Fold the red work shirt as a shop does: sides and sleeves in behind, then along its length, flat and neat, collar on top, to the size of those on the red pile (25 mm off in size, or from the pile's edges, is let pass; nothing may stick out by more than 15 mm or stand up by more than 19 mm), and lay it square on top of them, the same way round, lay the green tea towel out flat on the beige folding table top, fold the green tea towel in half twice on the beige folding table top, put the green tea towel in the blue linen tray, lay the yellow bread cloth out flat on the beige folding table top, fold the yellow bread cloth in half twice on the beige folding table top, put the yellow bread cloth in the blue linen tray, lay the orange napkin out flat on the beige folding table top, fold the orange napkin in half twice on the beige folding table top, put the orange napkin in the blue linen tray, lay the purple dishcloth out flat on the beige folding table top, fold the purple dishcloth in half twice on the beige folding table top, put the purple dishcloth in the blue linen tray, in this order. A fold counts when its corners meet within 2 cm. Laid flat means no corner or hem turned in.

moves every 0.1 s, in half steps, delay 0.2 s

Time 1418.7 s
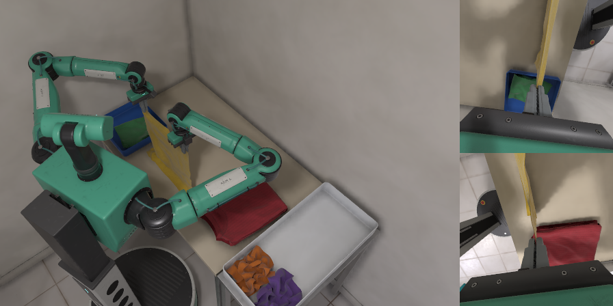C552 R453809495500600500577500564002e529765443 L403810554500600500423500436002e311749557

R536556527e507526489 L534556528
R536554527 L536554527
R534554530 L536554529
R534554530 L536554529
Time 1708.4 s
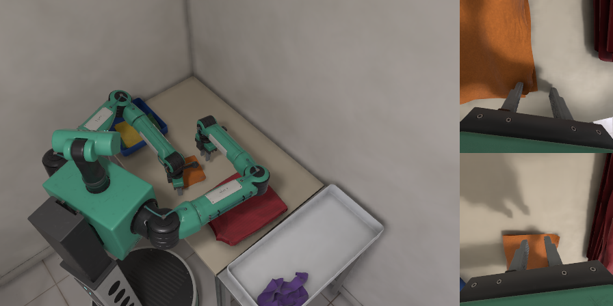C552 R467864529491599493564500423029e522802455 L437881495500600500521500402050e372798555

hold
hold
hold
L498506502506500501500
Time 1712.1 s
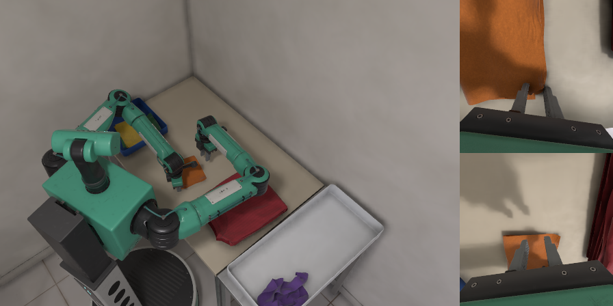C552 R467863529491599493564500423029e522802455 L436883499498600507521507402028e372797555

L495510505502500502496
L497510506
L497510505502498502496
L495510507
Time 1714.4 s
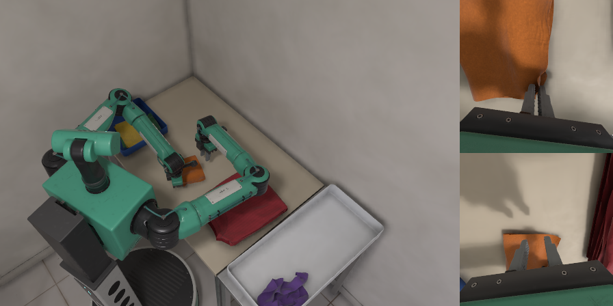C552 R467863529491599493564500423029e522802455 L435883502497599512521513403007e373795554

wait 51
L496506501
L496504501
L498502500
hold
L498502500498500500490
hold
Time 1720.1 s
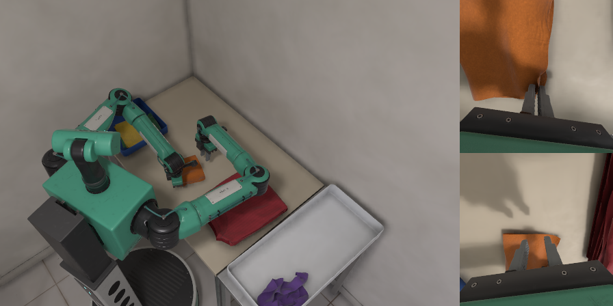C552 R467864529491599493564500423029e522802455 L435882502497599512521513403006e373795554

L496502499
L496504499
L496502499
hold
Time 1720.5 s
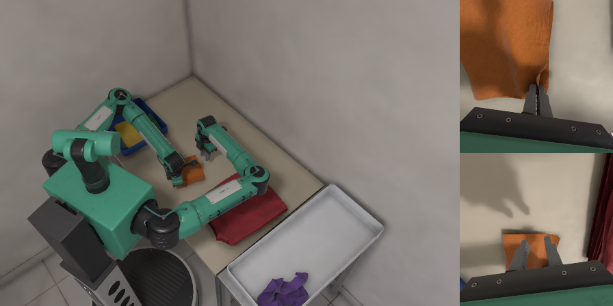C552 R467863529491599493564500423029e522802455 L435882502497599512521512403003e373795555

L496502499
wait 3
L496500501496498499500
L494494503490498497500
L493488505483498496500
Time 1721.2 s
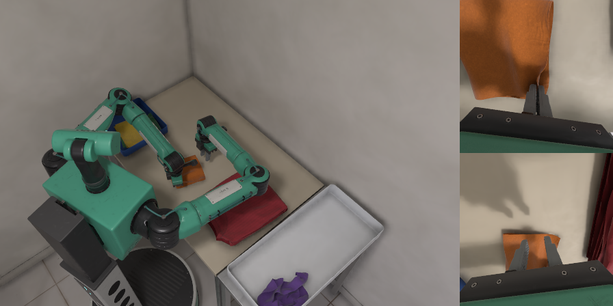C552 R467863529491599493564500423029e522802455 L435881502497599512521512403003e372795555

L489484508481498496500
L489480510488496498500
L491478511496494499500
L493482509500494500500
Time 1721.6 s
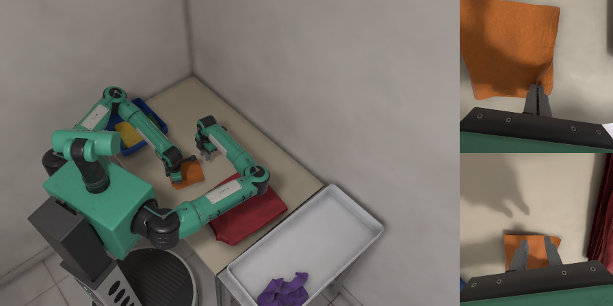C552 R467864529491599493564500423029e522802455 L434879504500600501523501403002e364795558

L495488507500496500500
hold
hold
hold
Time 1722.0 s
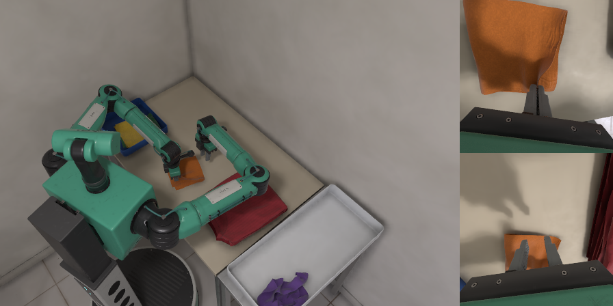C552 R467863529491599493564500423029e522802455 L433876506500600500526500403002e362793558

hold
hold
R499500494500500500503 L499502496
R498502488500500500508 L499506496
R497506480 L499510494500504500500
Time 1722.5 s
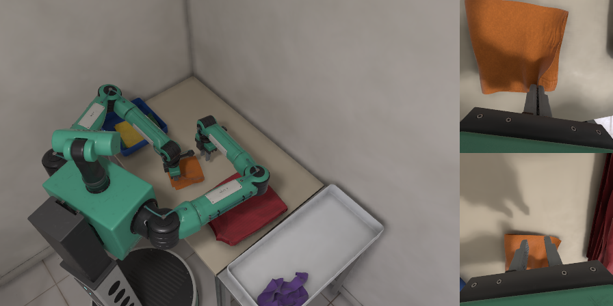C552 R467863529491599493564500423031e522802454 L433876506500600500526500403002e362793558

R497508476 L499512492
R497506478 L499512492500504500500
R498504482 L499508494
hold
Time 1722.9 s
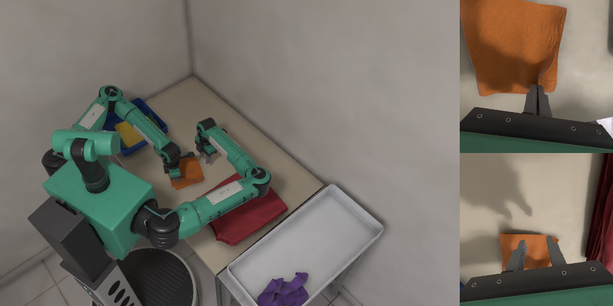C552 R467865526491599493564500423037e523803453 L433878505500600500524500403002e362794558

R499500496500500500505 L498500498
hold
L498500498
R498498498500500500497
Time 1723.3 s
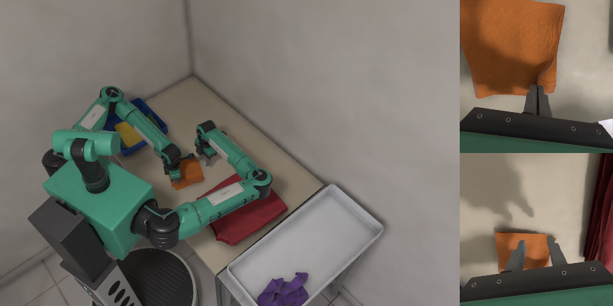C552 R467866524491599493564500423042e524803451 L433879504500600500524500403002e363795558

hold
hold
R497498496 L499498496500502500515
R497500494500500500505 L499498494500502500514
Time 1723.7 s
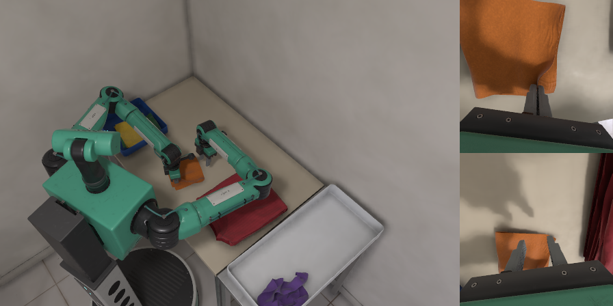C552 R467866524491599493564500423039e524803451 L433879504500600500524500403002e363795558

R498502488 L501500492
R498504484 L502500488500500500506
R498506482 L504500483
R497510480 L504500481
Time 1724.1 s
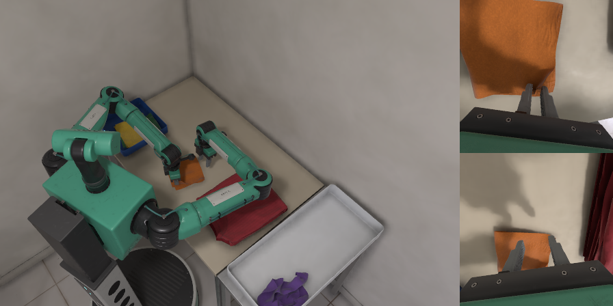C552 R466866523491599492564500423044e524804450 L433879503500600500523500403016e364795558

R497512480503504495500 L505500479500498498500
R497512480509510491505 L505500479500496498503
R495510480510514486500 L504496481500494500500
R496510482510516486500 L502492484502494498509
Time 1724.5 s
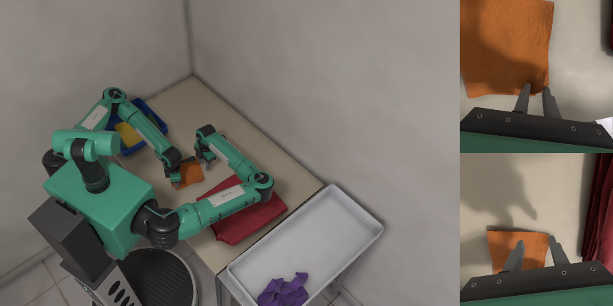C552 R466868519492599493563500422044e526805448 L434879500500600500523500403023e366796557

R496512482507514491497 L502488488504490487500
R493512481501514496500 L501486490507488477509
R491512481500514498500 L497482492510486472500
R490512483500512500500 L495480495510486472508
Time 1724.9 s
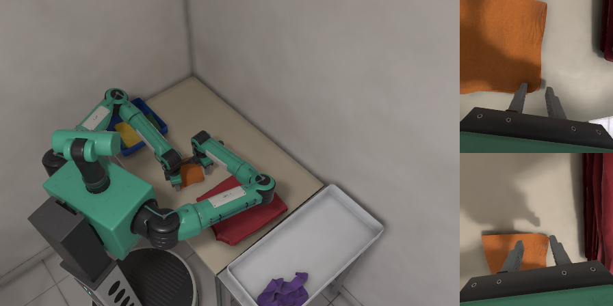C552 R466871515500600501555501416046e527805446 L435878497503600501528500404035e368797556

R492514483500508500500 L496480499507490479500
R492514483500504500500 L494482501503494490506
R492512485 L494486503
R492510487 L494488503
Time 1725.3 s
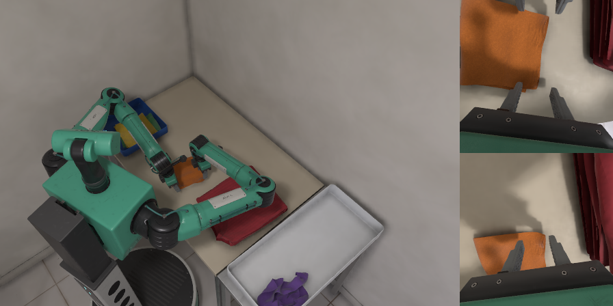C552 R464874512501600501547500412046e527808444 L434874496522597509537500407058e363797558

R493506491 L496492503
R495504495 L496494501
hold
L498498498500500500505
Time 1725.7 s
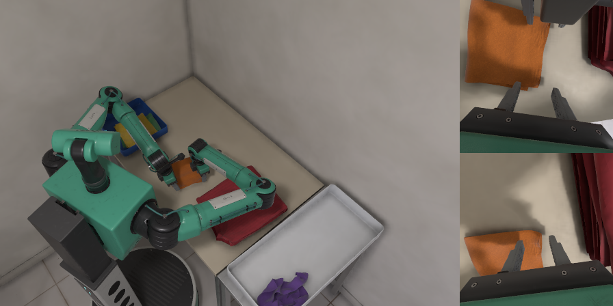C552 R463876509500600501547500412046e527809444 L434872497522597509538500408058e362795558

hold
L500498498500500500497
hold
hold
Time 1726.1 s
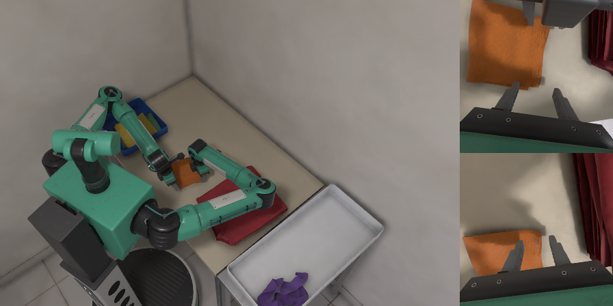C552 R463877509500600501547500412046e527809444 L434872497522597509538500408063e362795558

L498500498
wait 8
R500508500502500502500e500500500
R502518500
R504522499504500501500
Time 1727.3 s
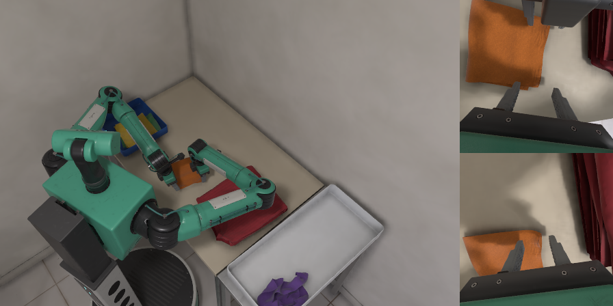C552 R463877509500600501547500412046e527809444 L434872497522597509538500408060e362795558

R502522498504500501500
R502514498
hold
L498498500
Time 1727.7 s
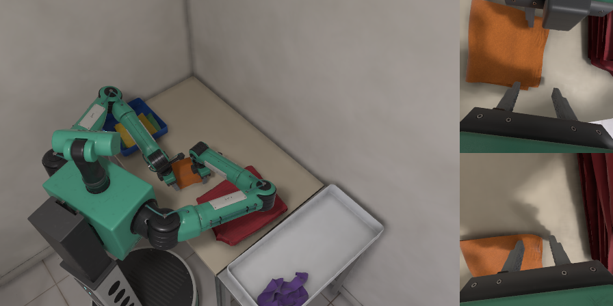C552 R463881510499600503547503412046e528810442 L434872497522597509538500408060e362795558

R498498498
hold
R498502498
R498504498
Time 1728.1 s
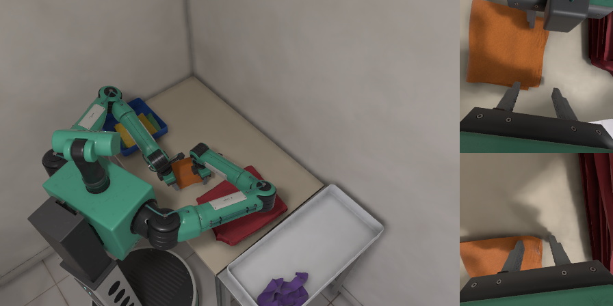C552 R464882510499600503547503412046e528811442 L434872497522597509538500408060e361795558

R498506498
R500504500
R500506500
hold
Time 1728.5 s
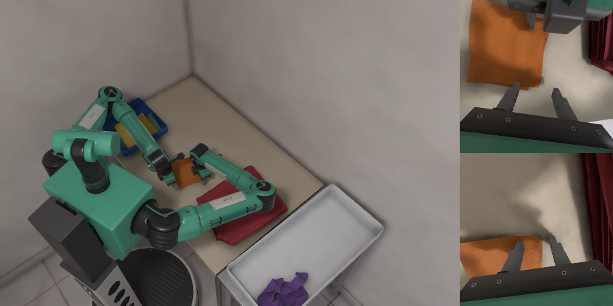C552 R463883510499600503547504412046e528811442 L434872497522597509538500408060e361795558

hold
R500504498500502500500
hold
R500506498
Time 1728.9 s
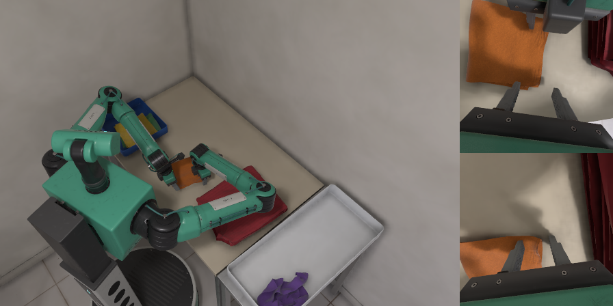C552 R463883510498600504547504412046e528812442 L434872497522597509538500408060e361795558

hold
R500504498
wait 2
R498504500498500498496
R498504500498498498500
R498506502496498499496
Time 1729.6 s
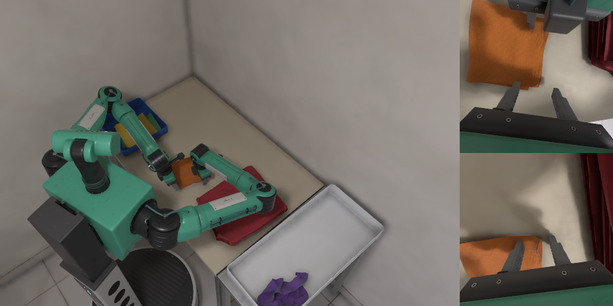C552 R463883510498600504547504412042e528812442 L434872497522597509538500408060e361795558

R498504502498500498500
R496504503500500498497
hold
R496506501500500498496
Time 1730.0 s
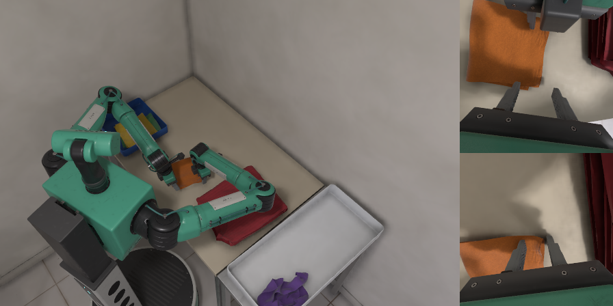C552 R463883510498600503547503412035e527812443 L434872497522597509538500408060e361795558

R496504503
R496504503500500500497
R496506503
R496504501500500500496
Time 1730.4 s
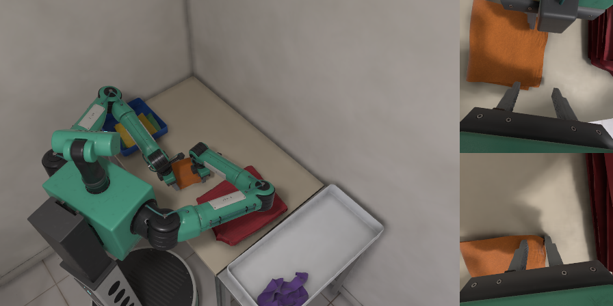C552 R463883511499600503547504412028e527812443 L434872497522597509538500408060e361795558

R496504503
R496506503500500500496
R496504503
R496504503502500500495
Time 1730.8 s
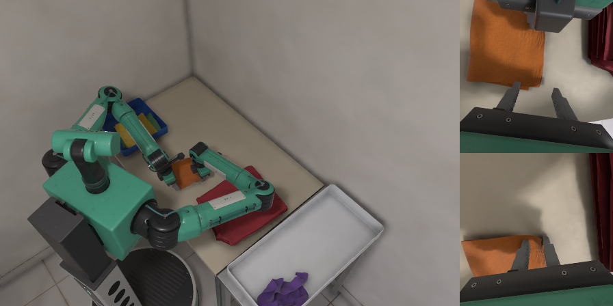C552 R462883512498600504547504412022e527812444 L434872497522597509538500408060e361795558

hold
R498506500
hold
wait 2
R498504500498500498497
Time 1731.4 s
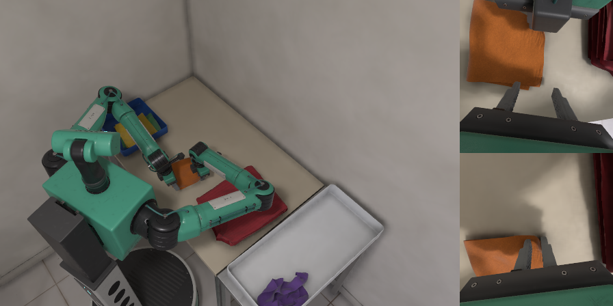C552 R462883513498600505547505412017e526812444 L434872497522597509538500408060e361795558

R498504500498500498504
R498502502495502497500
R498500502494502497492
R497500505494500497495
R494498503495500497495
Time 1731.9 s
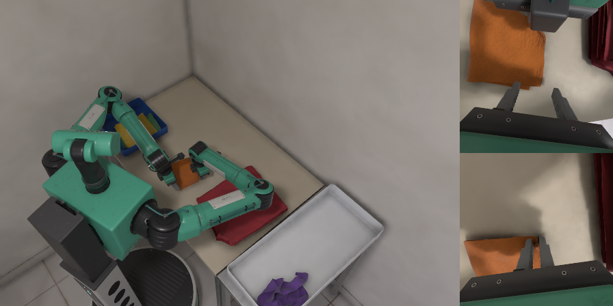C552 R462882513499600503547503412003e525812446 L434872497522597509538500408060e361795558

R496498503
hold
R498500500
hold
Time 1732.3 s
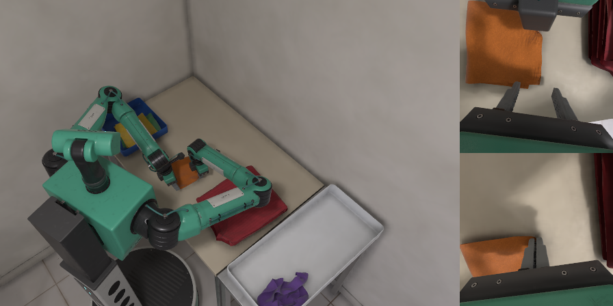C552 R461882514500600500547500412002e524811448 L434872497522597509538500408060e361795558

R498500498
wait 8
R498498500500500502500
R498494500
R498488502499500504500
R497482505497500508500
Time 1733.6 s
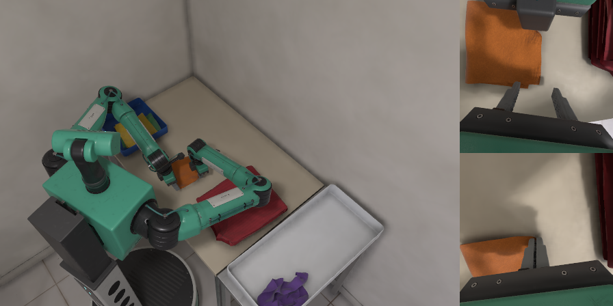C552 R461882514500600500547500412002e524812448 L434872497522597509538500408060e361795558

R495478507495500511500
R495476509495500511500
R493476511496500513500
R493476511496500513500
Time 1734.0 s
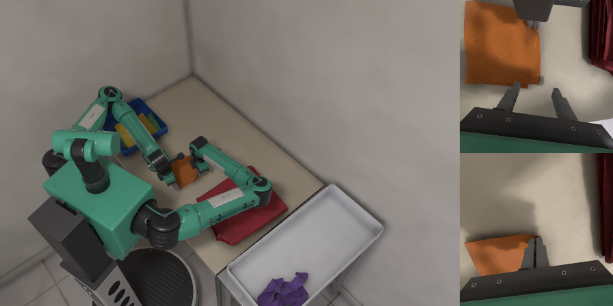C552 R461879515495600498547501412002e524811448 L434872497522597509538500408060e361795558

R493478511496500513500
R493478511494500513500
R493480511496500513500
R493484509497500510500
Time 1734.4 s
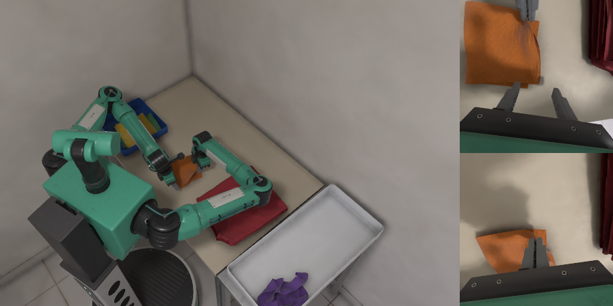C552 R460875518486599494547502412002e524811448 L434872497522597509538500408060e361795558

R495488505497500506500
R496492503
hold
hold
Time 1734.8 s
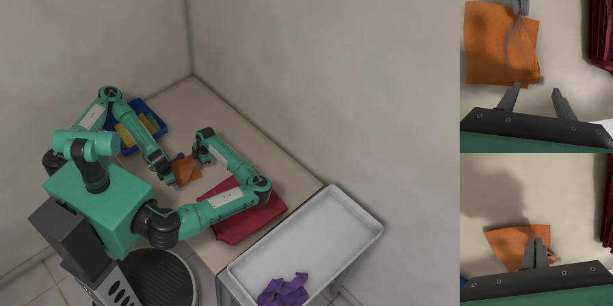C552 R459872520478597491547503412002e524811449 L434872497522597509538500408060e361795558

hold
L502500500500498500500
L504502501498496502497
L509504505499494504507
L511506507497490506504
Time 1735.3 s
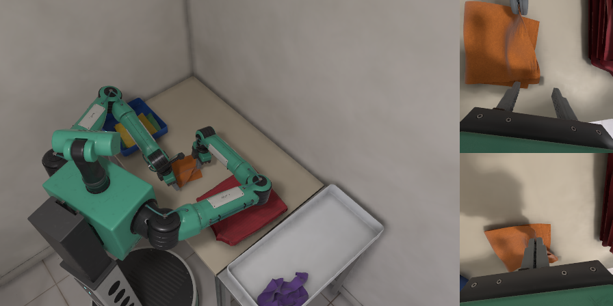C552 R458871520478597491547502412002e524811449 L434872497522597509539500408060e362796558

L515510508495488511500
L515512510495486511506
L515514508497488508500
L511518507499490508500
